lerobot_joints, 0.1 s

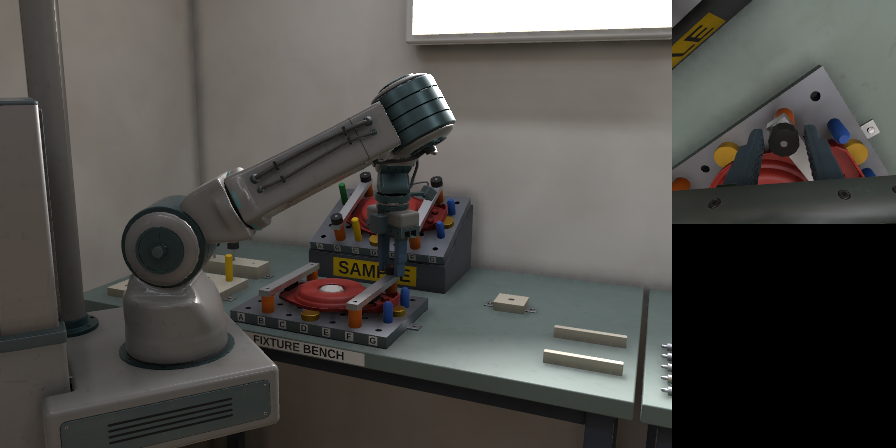R joints 29 62 77 105 -65 71 -119, 530 173 84, 1 1 -100, 13 -99 -1, 38. Torso joints 500. Base. Camera -140 -925 455, 44 87 -22, 90 -45 0
{"j1.pos": 28.7, "j2.pos": 61.6, "j3.pos": 76.7, "j4.pos": 105.0, "j5.pos": -64.9, "j6.pos": 70.9, "j7.pos": -118.8, "grip.pos": 35, "t1.pos": 500.2, "forward.pos": 0.0, "left.pos": 0.0, "turn_left.pos": 0.0}

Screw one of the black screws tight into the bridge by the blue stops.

{"j1.pos": 28.6, "j2.pos": 61.6, "j3.pos": 76.6, "j4.pos": 105.1, "j5.pos": -64.8, "j6.pos": 70.8, "j7.pos": -118.7, "grip.pos": 0, "t1.pos": 500.1, "forward.pos": -0.1, "left.pos": 0.0, "turn_left.pos": 0.0}
